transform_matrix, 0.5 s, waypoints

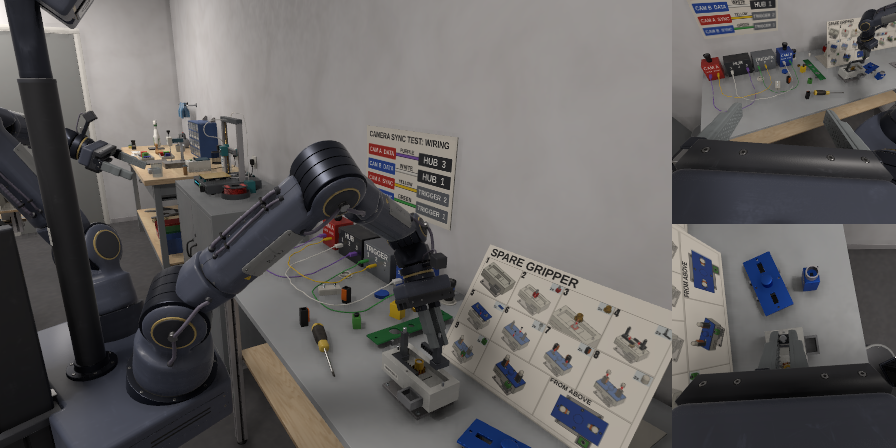R 433 -490 1024, -20 -51 -84, -93 36 0, 11. L 251 340 1284, 69 -58 -43, -66 -75 -5, 110. Base. Camera -253 -835 1497, 71 63 -30, 67 -75 0
right matrix: -0.303 -0.932 -0.200 0.433 -0.780 0.363 -0.510 -0.490 0.548 0.002 -0.837 1.024; gripper: 0.011
left matrix: 0.295 -0.658 0.693 0.251 -0.323 -0.751 -0.576 0.340 0.899 -0.054 -0.435 1.284; gripper: 0.110
base: 0.000 0.000 0.000

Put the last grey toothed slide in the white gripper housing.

right matrix: -0.262 -0.948 -0.178 0.435 -0.794 0.317 -0.519 -0.491 0.549 0.006 -0.836 1.012; gripper: 0.000
left matrix: 0.294 -0.658 0.693 0.251 -0.323 -0.751 -0.576 0.340 0.899 -0.054 -0.434 1.284
